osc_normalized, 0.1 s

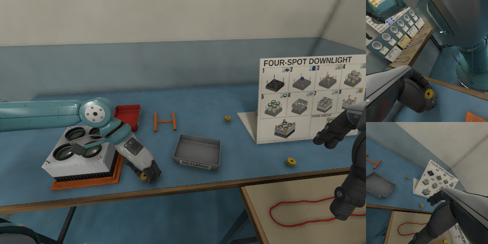R 399 -93 250, 0 0 -100, 100 0 0, 96, tips 15 -12 123, 21 106 124, 4 106 125. L 353 248 21, 0 0 -100, -3 100 0, 22, tips 15 -29 125, 21 -66 126, 4 -65 125. Base. Camera 201 39 438, 67 35 -66, 46 -89 0

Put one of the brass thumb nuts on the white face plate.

[0.000, 0.000, 0.000, 0.000, 0.000, 0.000, -1.00, 0.000, 0.000, 0.000, 0.000, 0.000, 0.000, 0.000, 0.000, 0.000, 0.000, 0.000, 0.000, 0.000, 0.000, 0.000, 0.92, 0.003, -0.034, -0.013, 0.000, 0.025, -0.007, 0.000, 0.010, -0.003, 0.000, 0.000, 0.000]
